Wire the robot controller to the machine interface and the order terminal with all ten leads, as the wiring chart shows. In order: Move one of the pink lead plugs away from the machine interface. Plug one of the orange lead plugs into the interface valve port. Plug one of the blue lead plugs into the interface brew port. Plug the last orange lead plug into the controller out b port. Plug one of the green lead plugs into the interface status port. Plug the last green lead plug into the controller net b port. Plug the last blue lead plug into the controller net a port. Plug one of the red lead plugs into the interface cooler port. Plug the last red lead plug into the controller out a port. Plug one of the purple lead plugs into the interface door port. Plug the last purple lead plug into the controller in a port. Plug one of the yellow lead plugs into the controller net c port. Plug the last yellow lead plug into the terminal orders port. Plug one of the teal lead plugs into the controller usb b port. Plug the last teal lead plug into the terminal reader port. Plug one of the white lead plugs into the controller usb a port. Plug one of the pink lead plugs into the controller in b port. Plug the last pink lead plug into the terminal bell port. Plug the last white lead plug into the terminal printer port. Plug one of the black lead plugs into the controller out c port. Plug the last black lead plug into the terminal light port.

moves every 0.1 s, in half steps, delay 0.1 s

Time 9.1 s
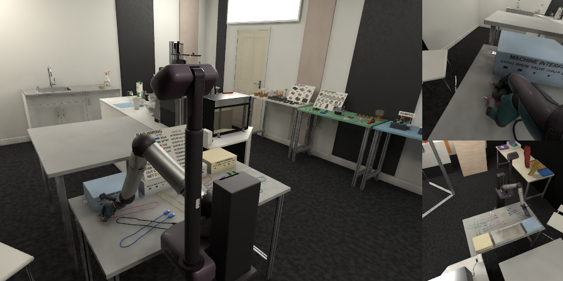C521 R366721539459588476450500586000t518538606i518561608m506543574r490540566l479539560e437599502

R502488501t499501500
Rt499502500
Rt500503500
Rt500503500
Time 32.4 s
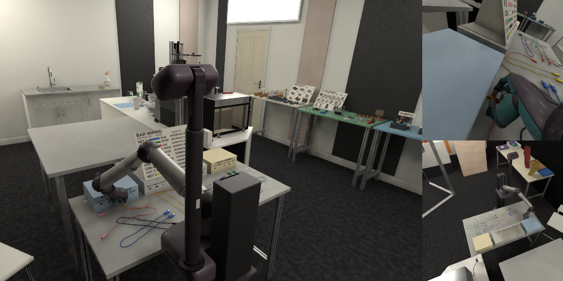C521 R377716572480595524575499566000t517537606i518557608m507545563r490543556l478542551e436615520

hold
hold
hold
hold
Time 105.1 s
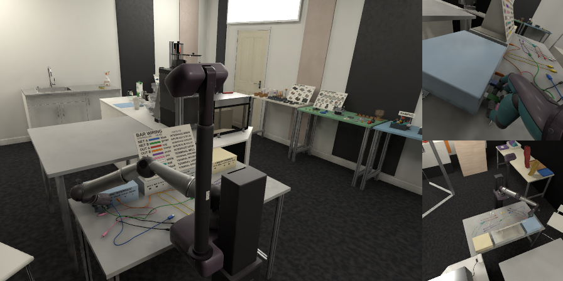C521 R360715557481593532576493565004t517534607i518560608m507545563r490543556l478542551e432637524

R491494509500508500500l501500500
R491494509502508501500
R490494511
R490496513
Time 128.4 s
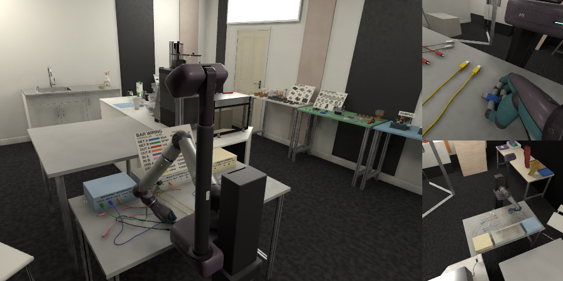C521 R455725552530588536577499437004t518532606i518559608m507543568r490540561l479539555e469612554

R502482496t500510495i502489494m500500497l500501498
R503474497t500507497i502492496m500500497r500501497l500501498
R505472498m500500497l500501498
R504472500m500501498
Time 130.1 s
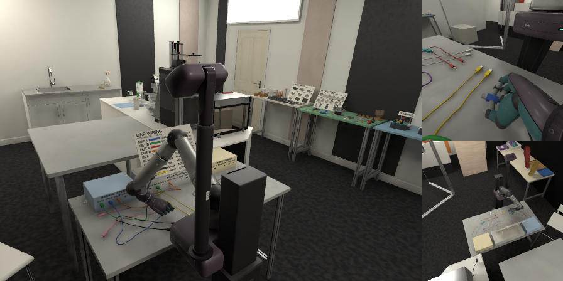C521 R447716562527579555590500457005t518533607i519559609m507545562r490543556l478542551e461609547

R457486573511430496500t501511494i502488493
R460486572505428498500t501513493i503486492
R462486568503426499500t501515492i503485491
R460486567500426500500i502484490
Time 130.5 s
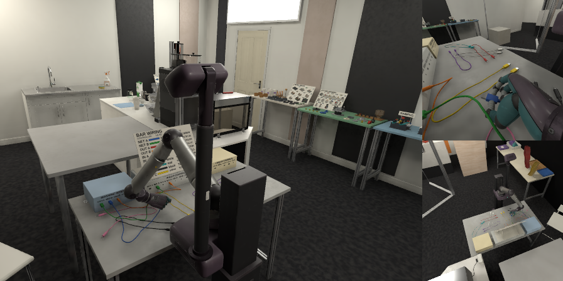C521 R438714576502575567600499498005t518533607i518559609m507545562r490543556l478542551e460605543

R461488570498426499500
R460490572495428497500
R459496574489432495500
R460506567481448489500
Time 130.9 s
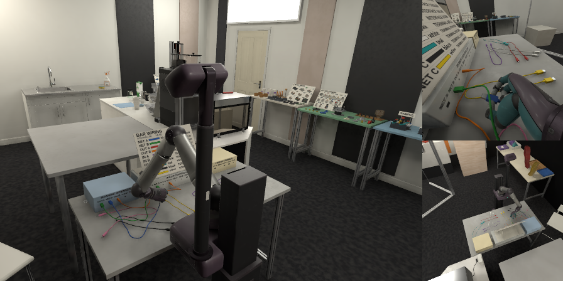C521 R429712588475576560591498542004t518533607i519559609m507545562r490543556l478542551e465601544

R461516561474464486500
R469518547474480484500
R481516531479490488500t501514493i502486492
R491510515486496491500t501515492i502485491
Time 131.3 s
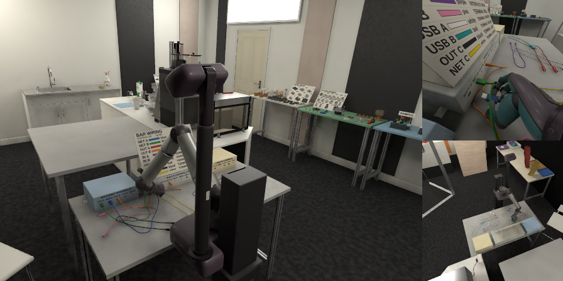C521 R422715598471586542580497560004t518533607i519559609m507545562r490543556l478542551e468603548

Rt501511494i502488493
R501500503498500499500t500507496i502491495
R503500499
hold
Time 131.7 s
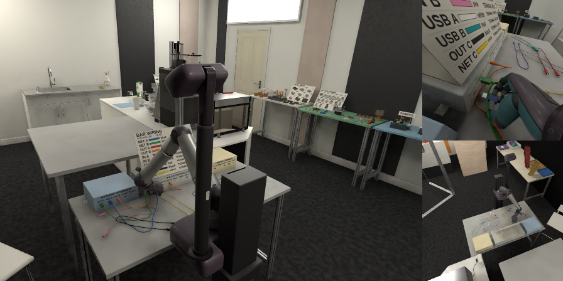C521 R421716599473588538580498561005t518533607i518559609m507545562r490543556l478542551e468604548

R502500501
R497498505502498496500
R492494512504496491500
R488494516505494489500
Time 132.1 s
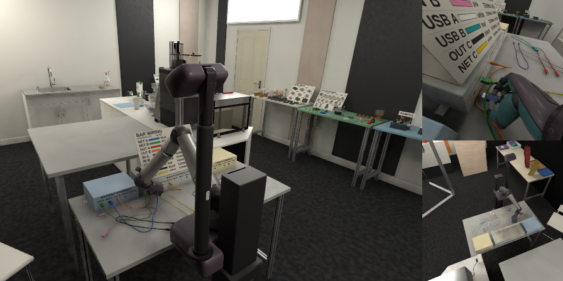C521 R421716599474588539579496561005t518533607i518559609m507545562r490543556l478542551e468604548

R485494517504496491500
R488496516
R491498514501498498500t501509496i502490495
R494500513t501511495i502488494
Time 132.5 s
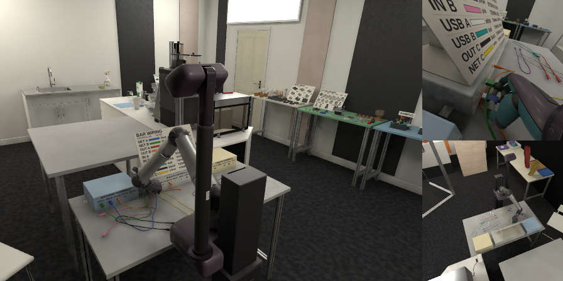C521 R418715602478589540578491562005t518533607i518559609m507545562r490543556l478542551e465606548

R494498513t501512494i503487493
R496498509t501514493i503486492
Rt501515492i502484490
Rt502515492
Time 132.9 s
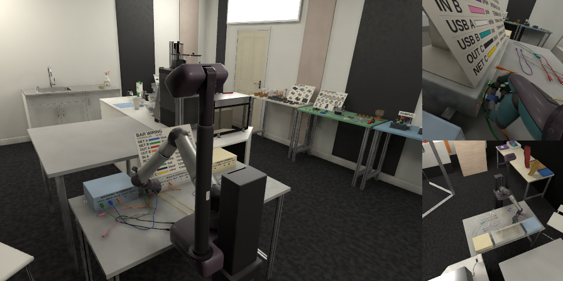C521 R418715604478589540577491563004t517533606i523559609m507545562r490543556l478542551e465607549

hold
hold
R497498503500502500500t504518490i502481487m500500501
R494496504500506500500t505524485i503476482
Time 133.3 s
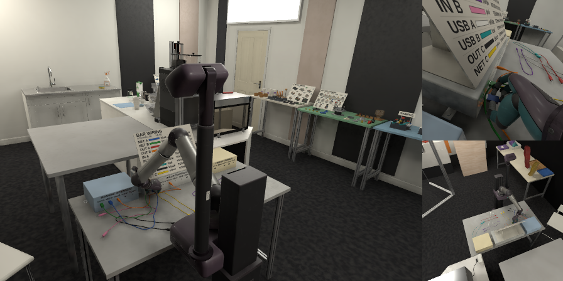C521 R417715604478589540577491563004t516533606i520559609m507545562r490543556l478542551e465607549

R491496505500510500500t505525484i504475481
R490494507500510500500
R490494508500510500500
R490496508502508501500
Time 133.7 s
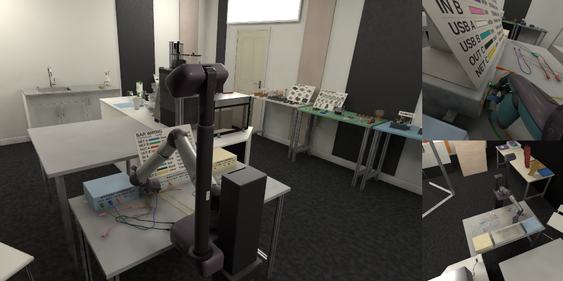C521 R417715605481589541581491558003t514534606i518559610m507545563r490543556l478542551e464609549

R490496513
R489496515
hold
hold
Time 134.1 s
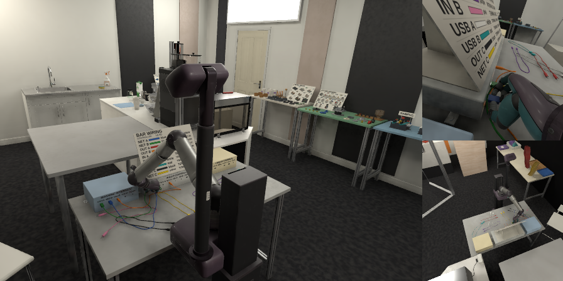C521 R416715605482589542583490556003t513534606i518559610m507545563r490543556l478542551e463610549

hold
R493492510
R493490510500502500500
R491490509
R491492509502502501500
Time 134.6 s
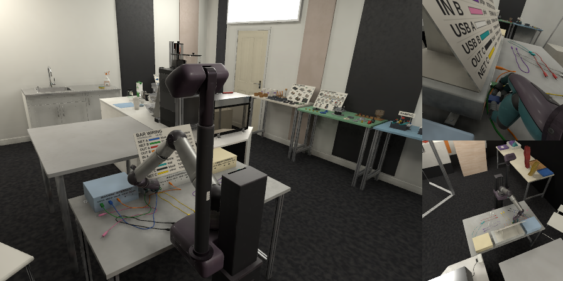C521 R416715605483589542583491555003t512534606i518560610m507545563r490543556l478542551e463610549

R488498512502502501500
R487502514
R486500516i507474479m500500499
R488496512
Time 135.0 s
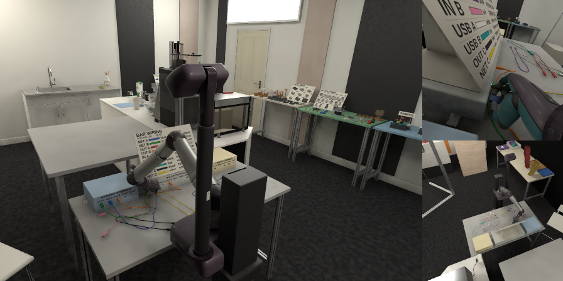C521 R415715606483589543584491553003t512534606i518560610m507545563r490543556l478542551e462612549

hold
hold
hold
hold
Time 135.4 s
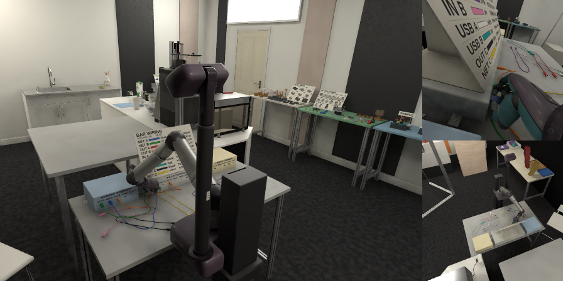C521 R415715607483589543584490553003t512534606i518560610m507545562r490543556l478542551e462612549

hold
hold
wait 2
R497496501t508522486i506476482m500500501r500500501
R499496497t507512494i503487490m500499505r500499504l501498502
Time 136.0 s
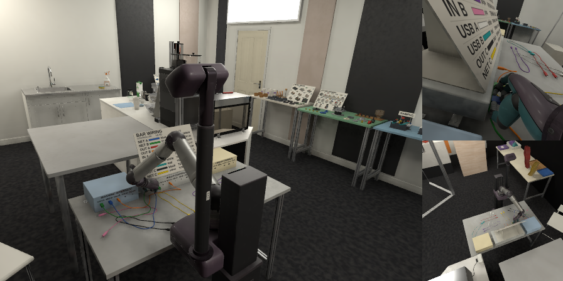C521 R415715607483589543584490553003t512534606i518560610m507545562r490543556l478542551e462612549

Rt505500499i500500496m500497508r500497509l500499504
R502498496t505495501i500505498m500499508r500499506l500498505
R510498492500494500500t505494501i500506498m500500506r500499503l500499504
R521498483500488500500t504493501m500500502r500500502l500500502
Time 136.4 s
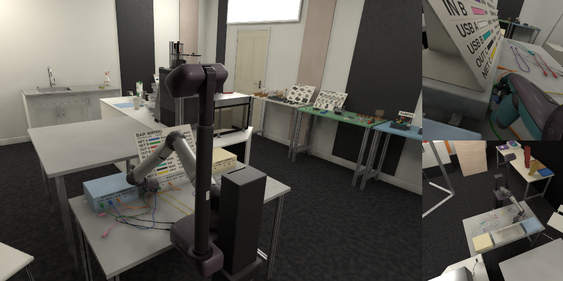C521 R415715606483589543584490554004t516533606i518562608m507543570r490541563l478540556e462611549

R528500478500482500500t503493501i499505500m500500502l501500502
R529502476500482500500t500497500i499503500m500500502r500500502
R522504481t499501500r500500502l501499502
Rt499504499i500499500r500500501
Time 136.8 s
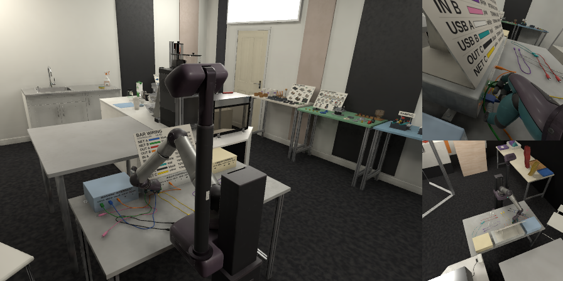C521 R418715603479589541578490562014t519526607i517566607m507543573r490541565l479539558e465606548

Rt499508497i501493498m500500498r500500498l500500499
Rt500512495i502489496m500500497r500500497l500500497
Rt500501500i500499500m500500501r500499500l500500501
Rt500495502i499505503r500500502l500500502
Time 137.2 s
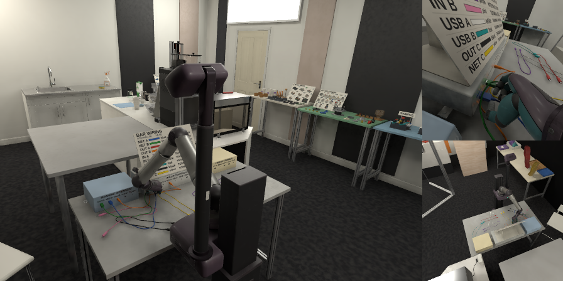C521 R419716602478589541577490563003t517533604i518560605m507543572r490540564l479539557e465606548

Rt500498501i500500502
Rt501510496i502488496m500500498r500501499l500501499
Rt502520489i504479488m500500497r500500497l501500497
Rt500500501i500497501m500500501r500500501l500500501
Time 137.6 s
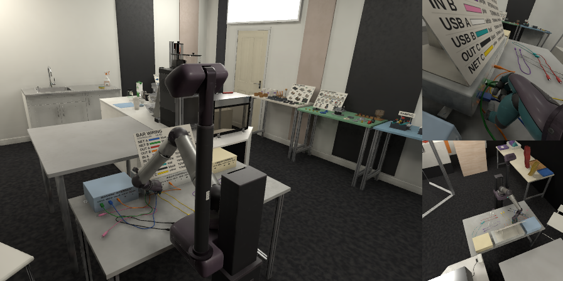C521 R419716602478589541577490562003t518533605i519559607m507543573r490541565l479539558e465606548

Rt501507497i501493497m500500501r500500501l500500501
Rt502516492i503485492m500500498r500500498l500501499
Rt503525485i505479485
Rt503525484i505478484m500500497
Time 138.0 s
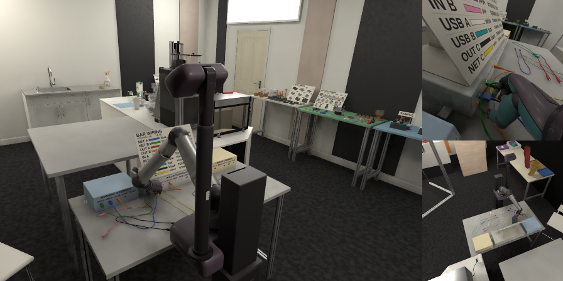C521 R419716602478589541577490562003t518533606i518558608m507543572r490541564l479540558e465606548

R502498501m500500497r500500497l501501498
R498498504i505477483m500500497l501501498
R497498505t503525483m500500497r500500497l500501498
R494498508t504525483m500500497r500500497l500500498
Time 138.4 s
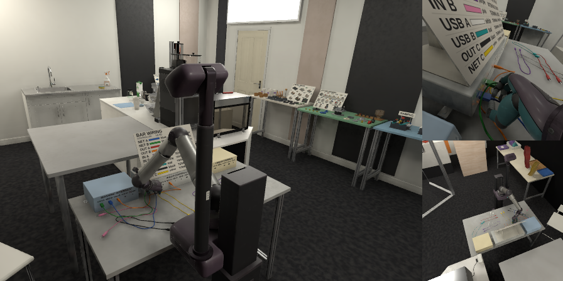C521 R419716602479589541578490562002t517534607i518559608m507543568r490540560l479541555e465606548

R490498508
R486498511499498502500m500500497r500501498l500501498
R485498513
R487498514
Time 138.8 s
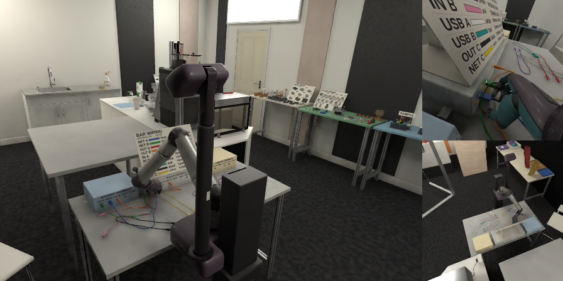C521 R419716602479589540578490562002t516534607i518559608m507543565r491541558l479541553e465607548

R487498514i506476482m500501499r499501499l500500499
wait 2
R488496512m500501499r500501499l500500499
R489494510
hold
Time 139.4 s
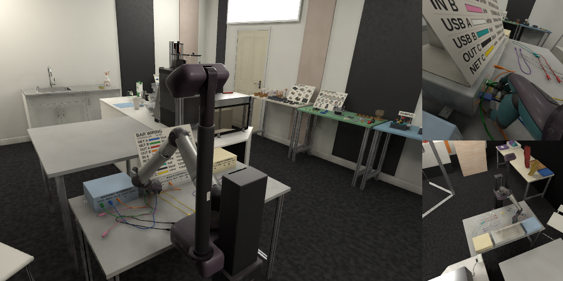C521 R419715602478589540578491562003t516535607i518559609m507545563r490542556l478542551e465607548

R490496513
R488500516
R487504518
R486502520
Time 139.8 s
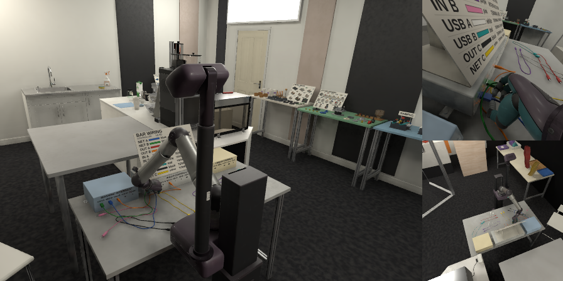C521 R418715602478589540577491563003t515534607i518559609m507545562r490543556l478542551e465607549

R486500520
hold
hold
hold
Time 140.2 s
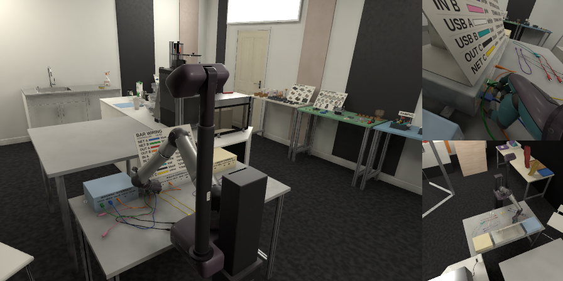C521 R418716602478589540577491563003t514534606i518559609m507545562r490543556l478542551e465607549

R491498515
R494498513
R496498509
R499498506
R501498503
R503498499
